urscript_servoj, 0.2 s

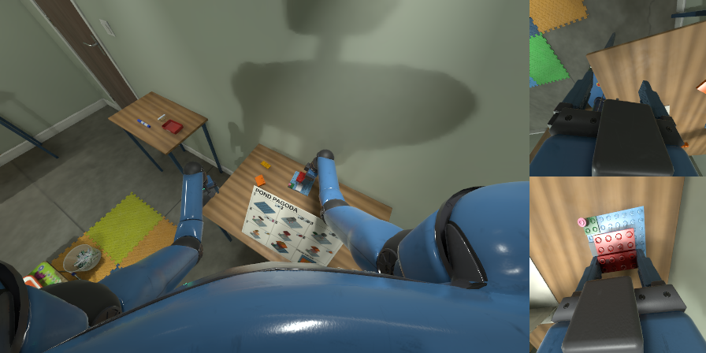R joints 16 26 54 11 -76 -72, 586 -320 836, 12 16 -98, 80 -59 0, 63. L joints 0 17 77 0 -94 23, 538 219 878, -1 0 -100, 41 -91 0, 84. Torso joints 793. Base. Camera 98 -10 1704, 52 -7 -85, -14 -99 0
servoj([0.2841, 0.4562, 0.9369, 0.1948, -1.3237, -1.2605]) # right
rq_move(85) # right
servoj([0.0086, 0.2909, 1.3366, 0.0013, -1.6329, 0.4085]) # left
rq_move(26) # left
set_torso([0.793])
set_base([0.000, 0.000, 0.0000])

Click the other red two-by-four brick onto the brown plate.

servoj([0.2830, 0.4591, 0.9303, 0.1950, -1.3197, -1.2604]) # right
rq_move(120) # right
set_base([0.000, 0.000, 0.0002])
